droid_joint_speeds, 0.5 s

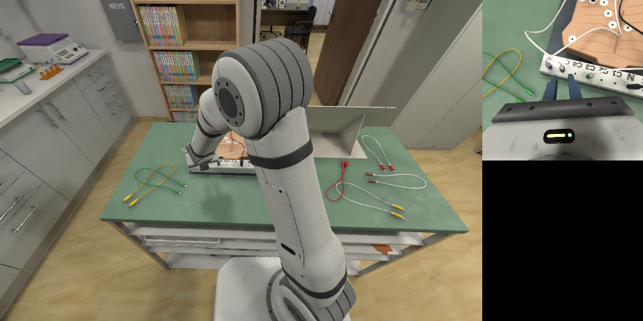R joints -38 25 122 -87 12 106, 524 307 103, 54 16 -82, 29 -96 0, 20. Torso joints 541. Base. Head 0 48. Camera 2 150 690, 67 0 -74, 0 -100 0

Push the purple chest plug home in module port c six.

[-0.06, 0.01, -0.04, 0.15, 0.06, -0.09, 0.78, 0.000, 0.000, 0.000, 0.000, 0.00, 0.00]
